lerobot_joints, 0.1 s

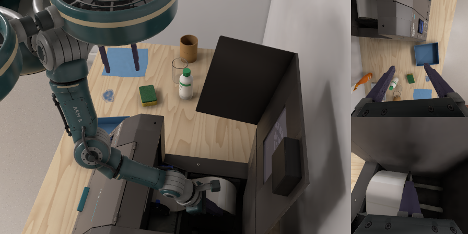R joints -12 21 30 61 -137 29 -10, 248 -490 179, 52 -28 -81, -63 -76 -14, 0. L joints 62 13 -82 113 64 -95 150, 239 -22 405, 2 -12 -99, -81 58 -9, 80. Torso joints 862. Camera -181 -857 1232, 39 53 -75, 80 -60 0
{"right_j1.pos": -12.0, "right_j2.pos": 21.0, "right_j3.pos": 29.8, "right_j4.pos": 60.6, "right_j5.pos": -137.3, "right_j6.pos": 28.6, "right_j7.pos": -9.9, "right_grip.pos": 0, "left_j1.pos": 62.4, "left_j2.pos": 12.7, "left_j3.pos": -81.6, "left_j4.pos": 113.1, "left_j5.pos": 63.9, "left_j6.pos": -94.8, "left_j7.pos": 149.8, "left_grip.pos": 100, "t1.pos": 861.7}

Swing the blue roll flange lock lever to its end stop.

{"right_j1.pos": -14.9, "right_j2.pos": 18.4, "right_j3.pos": 30.1, "right_j4.pos": 63.5, "right_j5.pos": -138.4, "right_j6.pos": 27.9, "right_j7.pos": -9.2, "right_grip.pos": 0, "left_j1.pos": 62.3, "left_j2.pos": 12.9, "left_j3.pos": -81.7, "left_j4.pos": 113.5, "left_j5.pos": 63.9, "left_j6.pos": -94.9, "left_j7.pos": 149.9, "left_grip.pos": 100, "t1.pos": 861.7}
